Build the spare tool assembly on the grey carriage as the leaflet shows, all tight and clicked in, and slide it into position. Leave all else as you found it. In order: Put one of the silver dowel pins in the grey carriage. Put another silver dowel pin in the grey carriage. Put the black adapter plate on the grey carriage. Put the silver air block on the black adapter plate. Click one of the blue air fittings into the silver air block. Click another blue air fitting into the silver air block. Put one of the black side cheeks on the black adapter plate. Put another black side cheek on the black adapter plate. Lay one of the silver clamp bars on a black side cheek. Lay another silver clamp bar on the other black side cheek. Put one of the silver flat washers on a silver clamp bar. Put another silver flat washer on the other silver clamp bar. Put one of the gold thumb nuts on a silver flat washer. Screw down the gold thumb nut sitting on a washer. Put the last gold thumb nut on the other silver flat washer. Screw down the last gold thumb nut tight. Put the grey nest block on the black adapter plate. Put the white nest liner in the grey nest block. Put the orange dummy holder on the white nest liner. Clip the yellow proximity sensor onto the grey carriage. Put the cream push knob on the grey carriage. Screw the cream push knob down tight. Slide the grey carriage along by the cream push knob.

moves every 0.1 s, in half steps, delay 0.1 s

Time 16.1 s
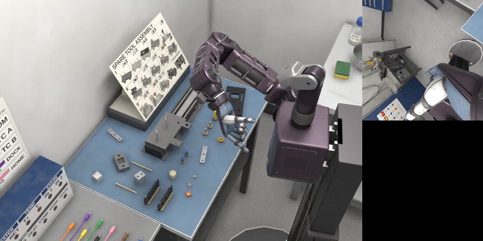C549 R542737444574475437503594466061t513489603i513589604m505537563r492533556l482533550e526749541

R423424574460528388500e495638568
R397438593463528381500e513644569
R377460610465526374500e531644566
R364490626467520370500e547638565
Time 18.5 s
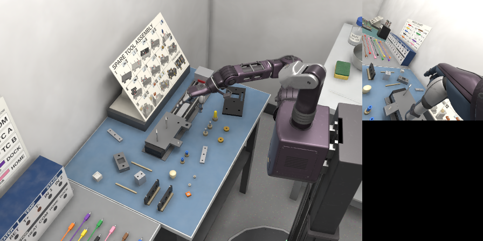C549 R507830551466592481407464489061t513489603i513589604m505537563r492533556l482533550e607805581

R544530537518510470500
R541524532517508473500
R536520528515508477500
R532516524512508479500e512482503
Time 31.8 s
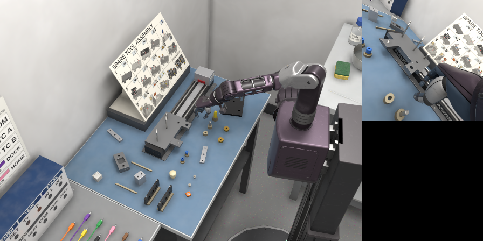C549 R521868573493600501403493522009t513524605i513555605m505536562r492533556l482533550e614815575

R535512494
R519508496
hold
hold
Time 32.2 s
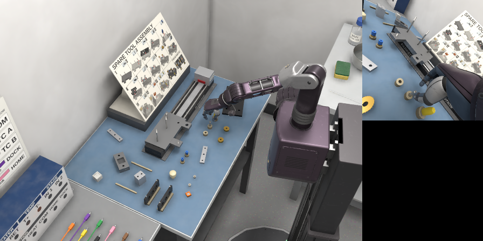C549 R528870572495600501403495522009t513524605i513555605m505536562r492533556l482533550e618813574

hold
hold
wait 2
R496500498
hold
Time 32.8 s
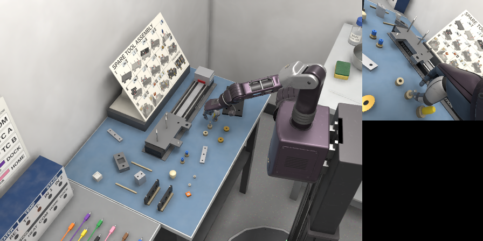C549 R527871572495600501403495522009t513524605i513555605m505536562r492533556l482533550e617813574

hold
hold
R499514498
R500526500
R500528500
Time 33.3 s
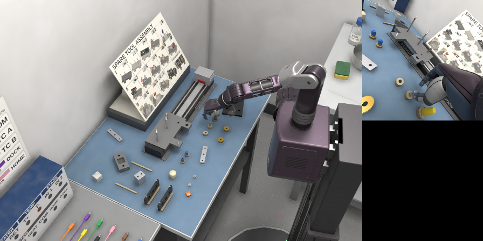C549 R527872572495600501403495522009t513524605i513555605m505536562r492533556l482533550e617815573

R499520498
R498514497
R499508498
hold
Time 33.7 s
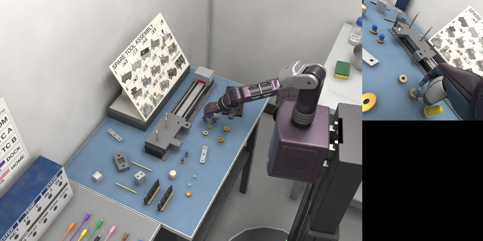C549 R527876572495600501403495522009t513524605i513555605m505536562r492533556l482533550e617817572

hold
R499500498
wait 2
Rt500505500i500495500
hold
Rt500505500i500494500
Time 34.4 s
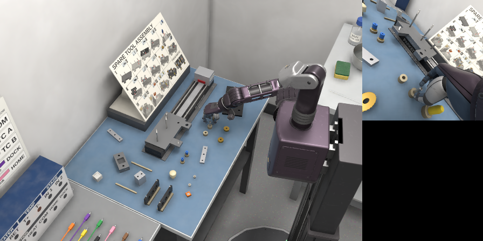C549 R527877573495600501403495522004t513527605i513552606m505536562r492533556l482533550e617817572

Rt500505500i501494500
Rt500505500i501494500
Rt500505500i501494500
Rt500504498i500495498
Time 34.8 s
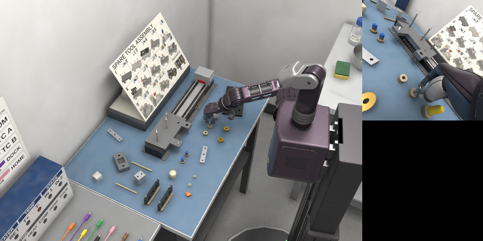C549 R527877573495600501403495522000t513530605i514548606m505536562r492533556l482533550e617817572

Rt500508497i501491496m500500498r500500498l500500498
R499498498t501508497i501492497m500500497
R499494498i501495497r500500497l501500498
R499488498i501497498m500500497l501501498
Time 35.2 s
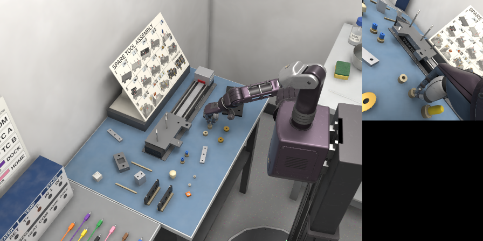C549 R527876573495600501403495522000t512529605i514545606m505536559r492533554l482533548e617817572

R500484497r500500498
R500480497
R499476498i501493497m500500497r500500498l500500498
R499480498
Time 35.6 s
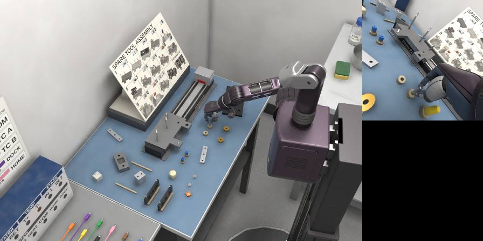C549 R527873572495600501403495522000t513531604i514547606m505537557r492533552l483534546e617815573

hold
Rm500501499r500501498l500501499
hold
hold
R476488495500504500500
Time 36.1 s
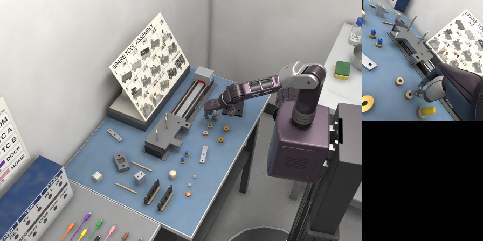C549 R527871573495600501403495522000t513531604i514547605m505538555r492534549l482535544e617814574

R450474492499510498500r499501499
R423460489499516498500
R409454487499518498500
R403452486499520498500
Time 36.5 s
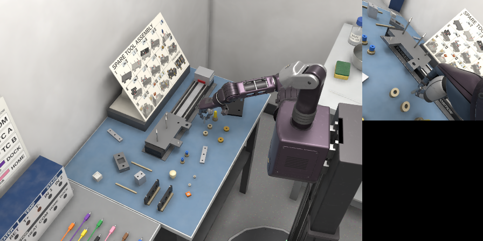C549 R517866571496600501405496530000t513531604i514547605m505538555r491535548l482535544e605820574

R406454487499520498500
R413466486500516500500e403518489
R425480488500514500500e417508491
R447502492500512500500
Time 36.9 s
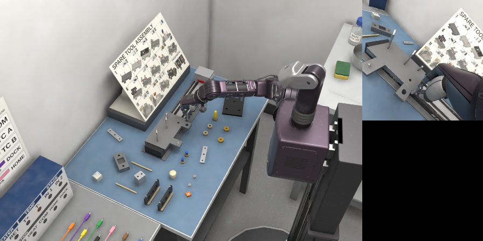C549 R498858569497600501409497541000t513531604i514547605m505538555r491535548l482535544e585825571

R468518494500510500500
R488518497
hold
Rt502508497i501493498
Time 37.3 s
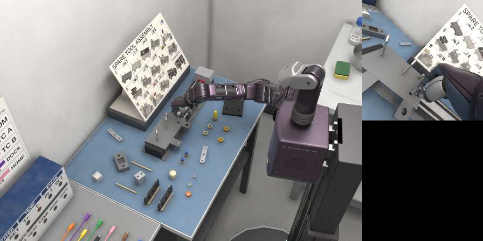C549 R492861568498600501411498546000t513531604i514547605m505538555r491535548l482535544e581827569

R500500497
hold
hold
hold
